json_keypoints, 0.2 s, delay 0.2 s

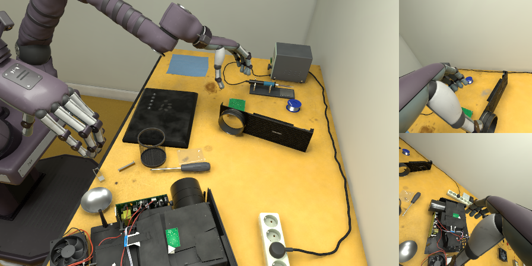R 533 -361 1129, 0 0 -100, 100 0 0, 114, tips 15 -24 137, 21 109 141, 4 109 141, -13 110 136, -28 111 118. L 809 112 991, 38 -14 -91, -73 -65 -20, 84, tips 15 7 140, 21 -91 140, 4 -92 140, -12 -90 136, -28 -94 121. Camera 823 -684 1493, -11 72 -69, 98 17 3
{"right": {"points": [533.3, -360.8, 1249.3, 466.0, -360.7, 1129.3, 600.2, -360.7, 1129.2], "thumb": [15.0, -24.3, 137.4], "index": [21.1, 109.2, 140.6], "middle": [3.9, 109.5, 140.5], "ring": [-12.6, 110.0, 135.9], "little": [-28.1, 111.1, 118.2]}, "left": {"points": [762.8, 129.7, 1100.8, 771.0, 78.4, 980.8, 846.7, 146.4, 1001.8], "thumb": [15.5, 7.1, 139.7], "index": [20.8, -91.3, 140.5], "middle": [4.2, -92.3, 140.4], "ring": [-12.3, -90.4, 135.8], "little": [-27.7, -94.0, 121.0]}}

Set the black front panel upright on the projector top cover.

{"right": {"points": [533.3, -360.8, 1249.2, 466.1, -360.7, 1129.2, 600.3, -360.7, 1129.1]}, "left": {"points": [809.0, 108.3, 1048.0, 856.1, 57.9, 940.4, 896.6, 133.9, 958.5], "thumb": [15.2, -1.5, 139.6], "index": [20.8, -82.9, 140.5], "middle": [4.2, -84.0, 140.5], "ring": [-12.3, -82.1, 135.8], "little": [-27.7, -87.2, 120.9]}}
